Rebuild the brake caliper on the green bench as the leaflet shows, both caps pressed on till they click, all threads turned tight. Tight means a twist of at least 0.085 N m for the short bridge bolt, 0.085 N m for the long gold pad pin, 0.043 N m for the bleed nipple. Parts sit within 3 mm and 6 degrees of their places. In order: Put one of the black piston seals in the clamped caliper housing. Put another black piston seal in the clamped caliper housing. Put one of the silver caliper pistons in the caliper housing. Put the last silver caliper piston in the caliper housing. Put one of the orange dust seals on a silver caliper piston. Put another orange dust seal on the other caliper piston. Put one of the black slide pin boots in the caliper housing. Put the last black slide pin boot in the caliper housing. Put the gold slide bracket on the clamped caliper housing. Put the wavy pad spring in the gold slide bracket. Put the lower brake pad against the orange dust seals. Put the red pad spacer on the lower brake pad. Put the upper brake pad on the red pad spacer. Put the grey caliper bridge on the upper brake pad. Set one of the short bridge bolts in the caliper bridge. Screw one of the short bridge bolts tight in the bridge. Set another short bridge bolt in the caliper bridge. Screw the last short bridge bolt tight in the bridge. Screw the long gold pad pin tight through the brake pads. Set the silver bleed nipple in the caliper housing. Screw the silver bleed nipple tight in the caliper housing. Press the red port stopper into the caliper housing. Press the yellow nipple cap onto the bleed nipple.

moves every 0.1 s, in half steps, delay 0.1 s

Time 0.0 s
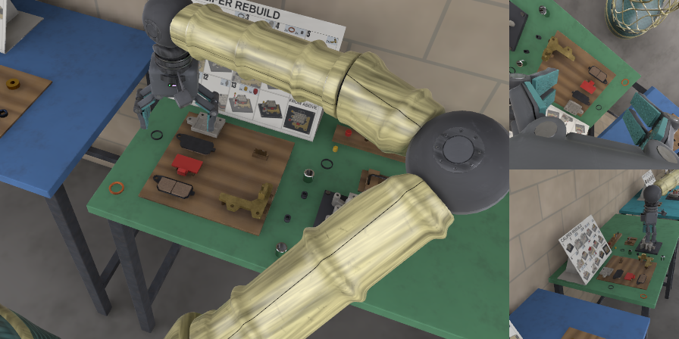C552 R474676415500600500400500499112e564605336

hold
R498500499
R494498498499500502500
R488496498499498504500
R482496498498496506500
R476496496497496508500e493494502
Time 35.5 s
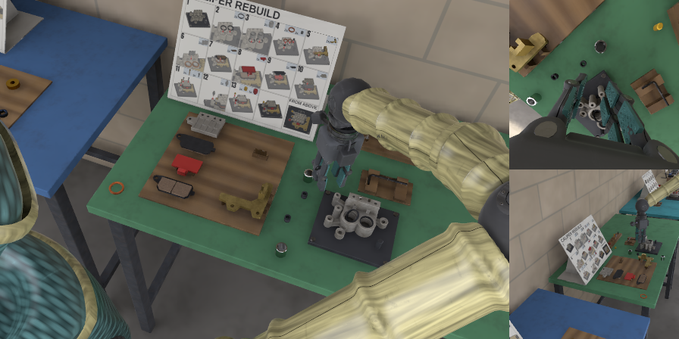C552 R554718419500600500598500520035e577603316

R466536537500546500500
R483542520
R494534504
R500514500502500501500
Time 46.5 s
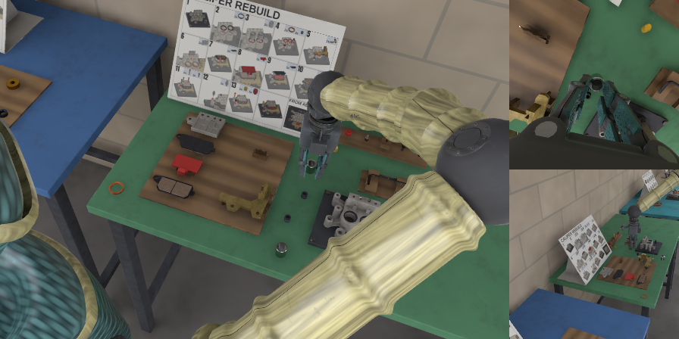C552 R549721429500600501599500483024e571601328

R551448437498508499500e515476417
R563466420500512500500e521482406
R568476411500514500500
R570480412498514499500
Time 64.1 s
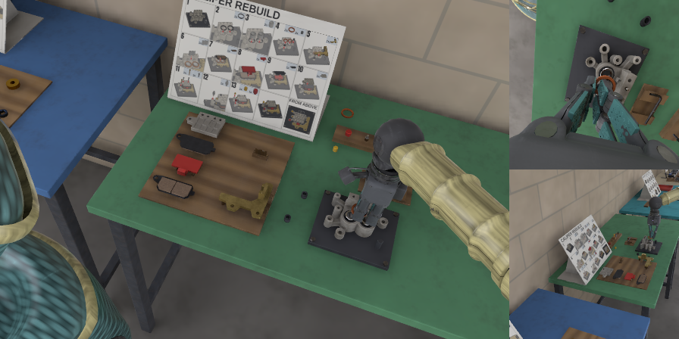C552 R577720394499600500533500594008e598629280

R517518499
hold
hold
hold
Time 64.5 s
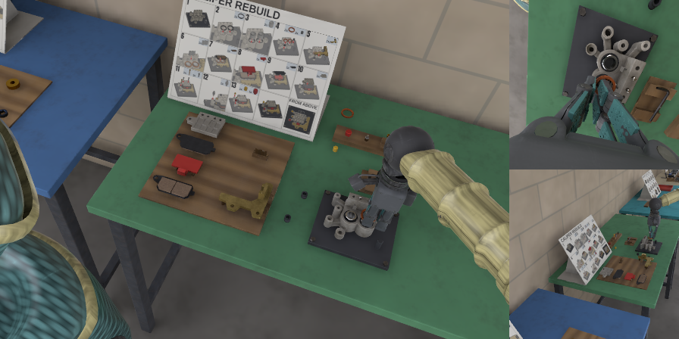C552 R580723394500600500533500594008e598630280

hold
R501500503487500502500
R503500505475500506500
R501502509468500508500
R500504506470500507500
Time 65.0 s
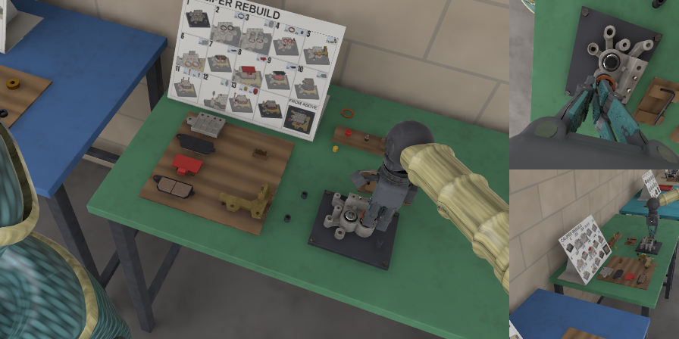C552 R580723394497599488533512594008e597627290

R499508502482500504500
R500512500
R499512497
R497506497500500500510
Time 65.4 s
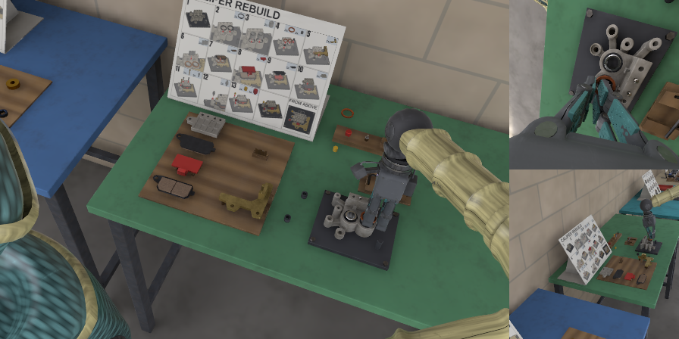C552 R580725394494597477532524592007e596627296

R497502497500500500506
hold
hold
hold
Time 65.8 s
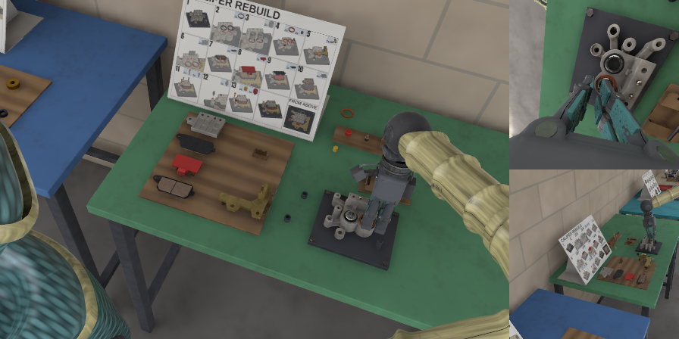C552 R580726394494597477532524592014e596627296

R497498497
R496498492
R498498493
R499498497
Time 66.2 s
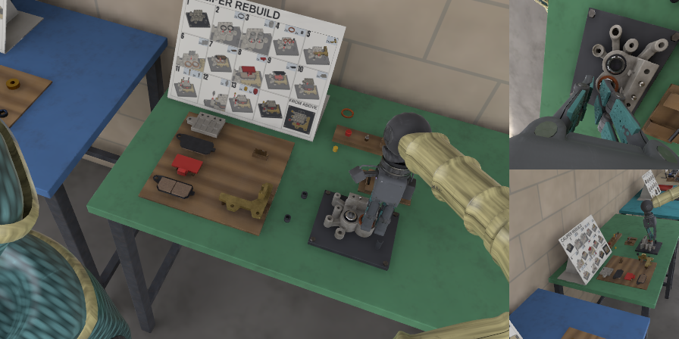C552 R580725393494597477532524592014e596627294

hold
hold
R498488499
R499474502
R501452515
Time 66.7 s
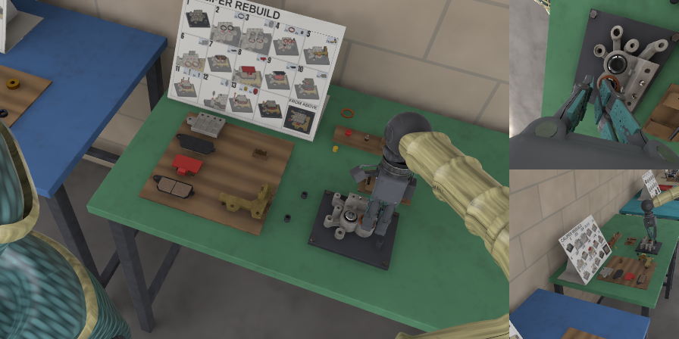C552 R580723393494597477532524592014e596626294

R501438536501496498500
R504458575505478497500
R509492611511458497500
R512516628513448500500
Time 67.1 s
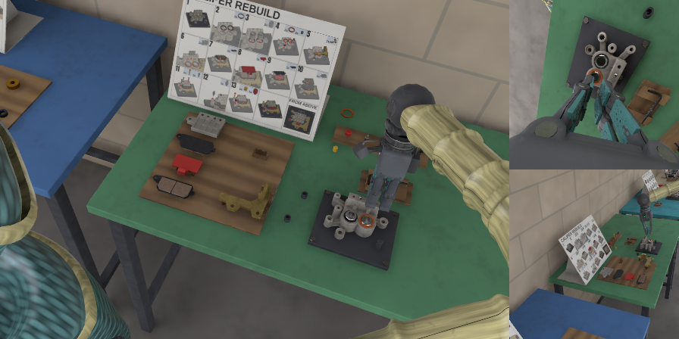C552 R581715408498598481517519597014e593623305

R511524630515448501500
R509524630515450501500
R510524628515450501500
R509526630516450503500
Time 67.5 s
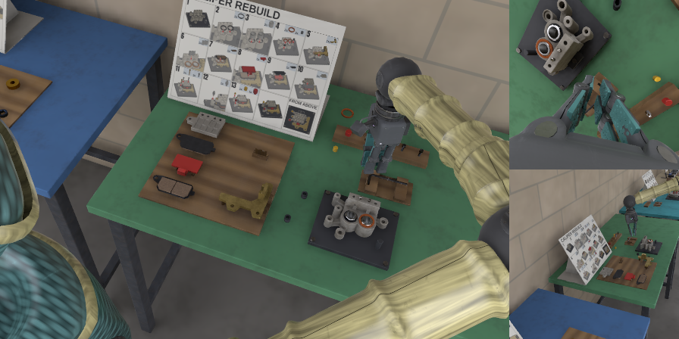C552 R584719436503599490480511597014e589629326

R511526630515450505500
R512526628515450505500
R509526630515450505500
R509526630513450506500
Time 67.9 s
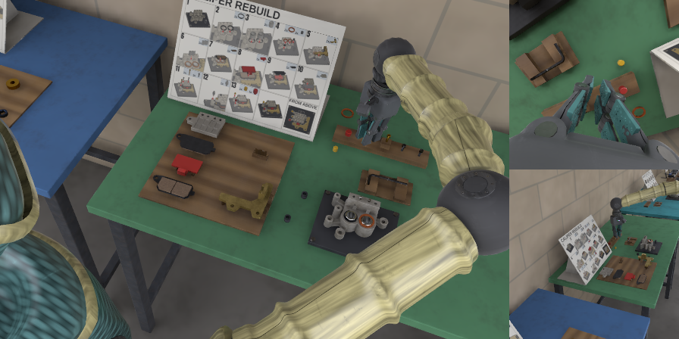C552 R586724460500600499450501586014e585637341

R511526626512450508500
R509524617512454508500
R507522606510460508500
R504522582507470504500
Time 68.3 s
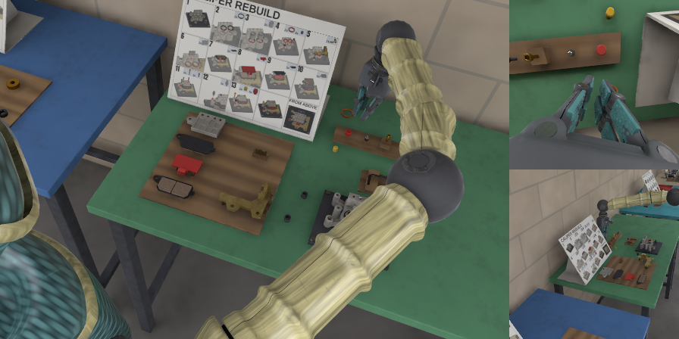C552 R588729486492600505423491564014e576653363

R504524558504482501500
R504516533504492499500
hold
hold
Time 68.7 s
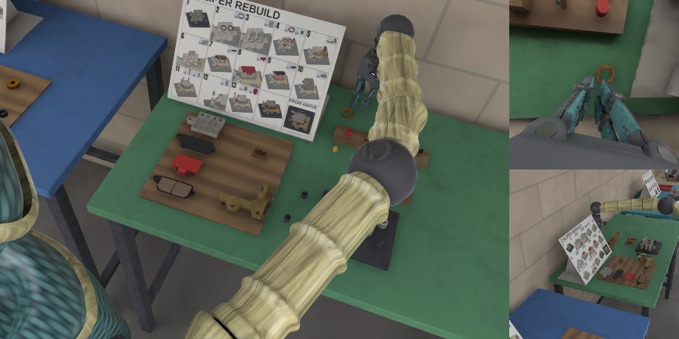C552 R589733497489599506417487554014e565664377

hold
R488514492
R478526484
R485526487
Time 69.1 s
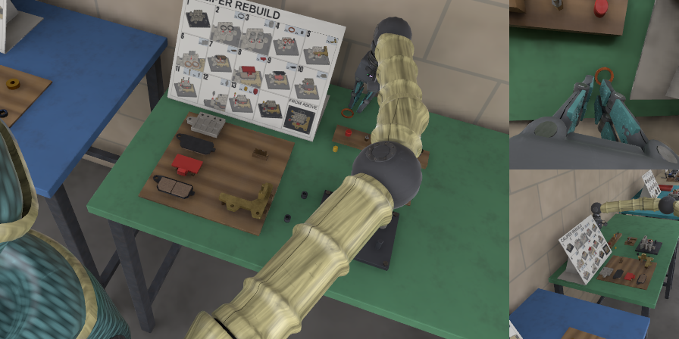C552 R586735495490599507417488554014e568663375

R495518496
R497518501
R498516499
R501508498
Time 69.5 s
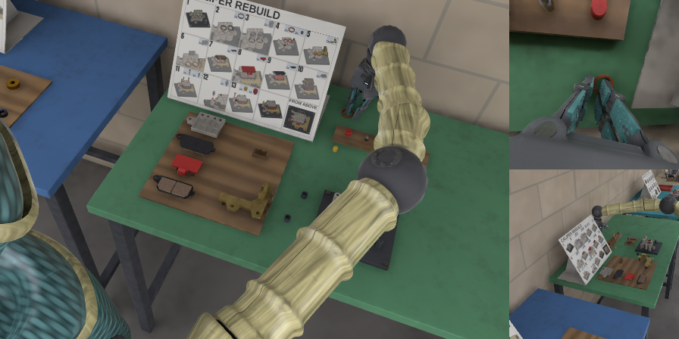C552 R586739495490599507417488554013e568664374

hold
hold
R500506500500500500487
hold
hold
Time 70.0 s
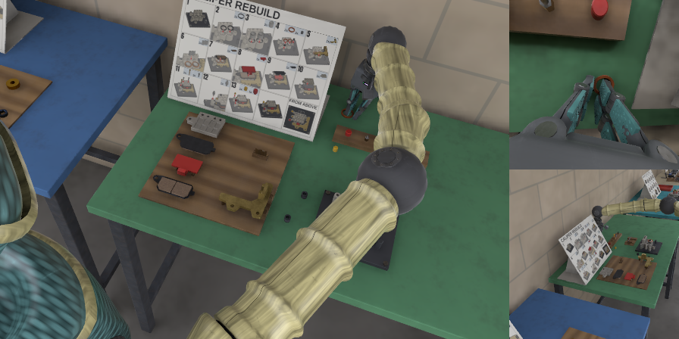C552 R586739495490599507417488554013e568664374

hold
hold
hold
R497490501e497488501
R499472497
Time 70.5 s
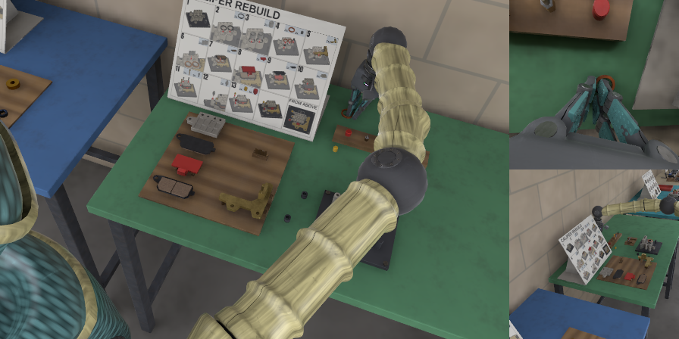C552 R586739495490599507417488554007e568664374

R496444480
R492428455500506500500
R491438425500524500500
R488464405500540500500
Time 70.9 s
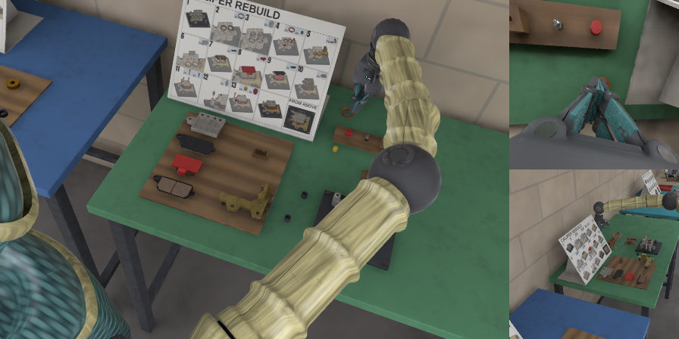C552 R585728488491599508419488557000e576652363

R491484434499530502500
R496494475
R497502501497502501500
hold
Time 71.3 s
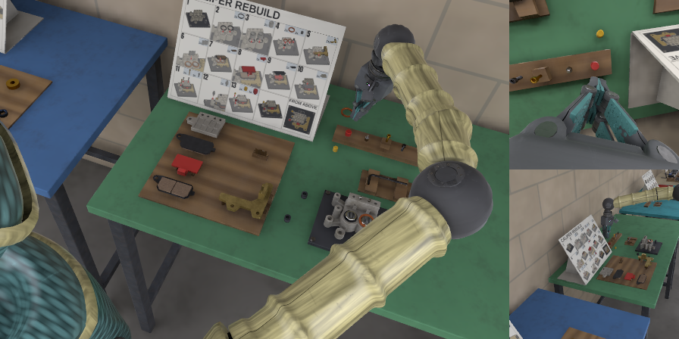C552 R583725478492599509429488570000e581647354

hold
hold
hold
R505510523497496497510
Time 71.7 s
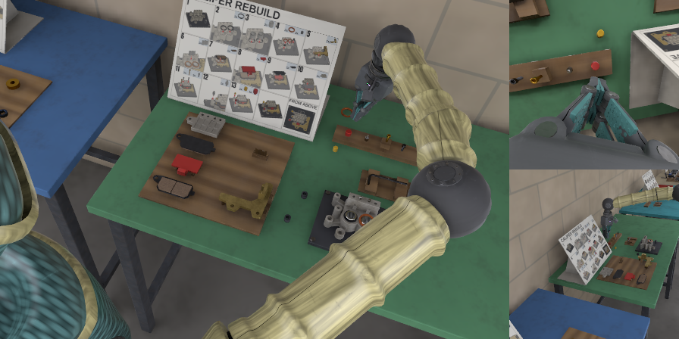C552 R583724477492599509430488570000e581647354

R510520546496492494514
R513532568494488494500
R516532573494486492500
R512528565494488492500
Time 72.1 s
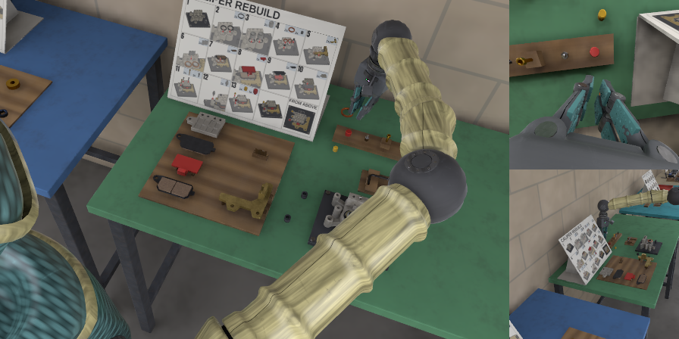C552 R585729486494600505426492567014e574653365

R509520549496490492500
R504512527
R501504509
hold
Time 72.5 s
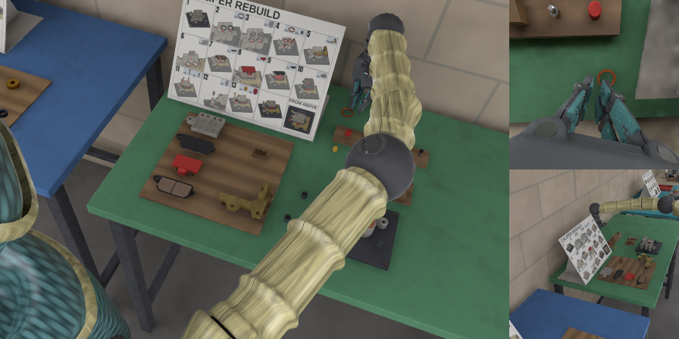C552 R588734496497600501421497561014e563662379

hold
R492512499
R487526496
R489530494
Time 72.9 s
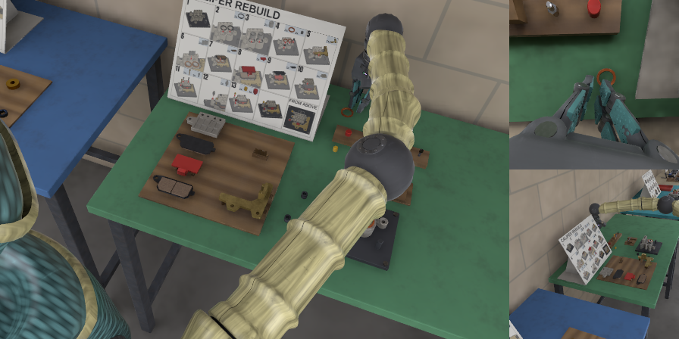C552 R587734496498600502421497561014e563662379

R494524498
R496514499
hold
hold
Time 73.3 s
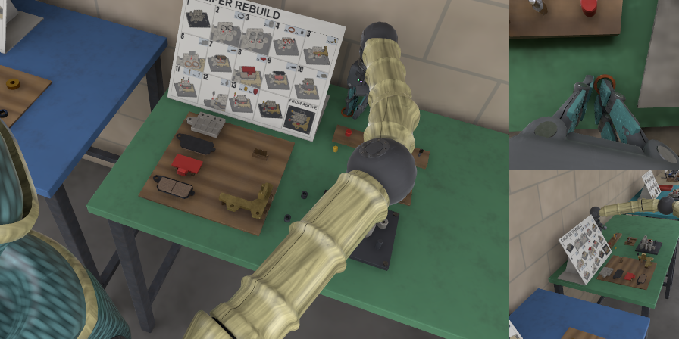C552 R586739496498600502421497561014e564663378

R498504499500500500486
hold
hold
R497502501
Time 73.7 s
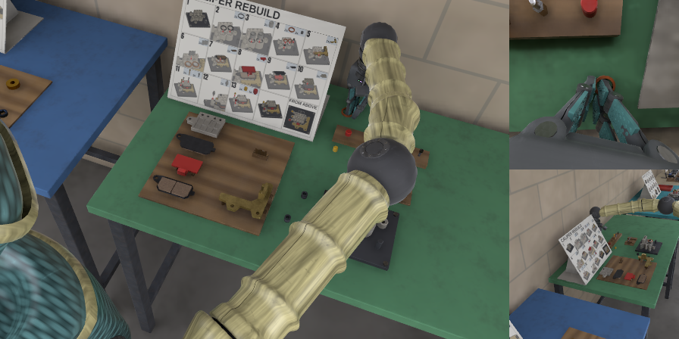C552 R586739496498600502421498561008e564663378

hold
hold
R497490501
R500476500
R517446493
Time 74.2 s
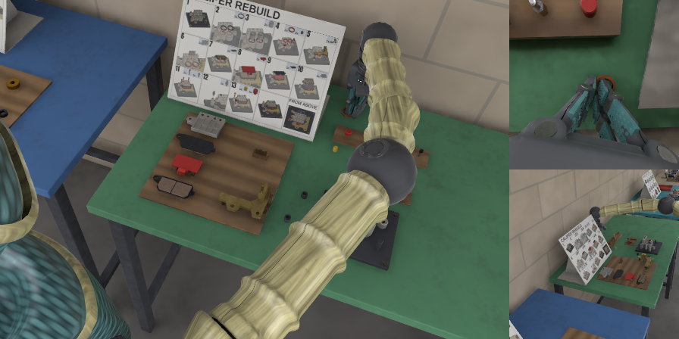C552 R586739496498600502421497561008e564663378

R533424484
R526420467500506500500
R510434446498512499500
R494456418500526500500e560430415
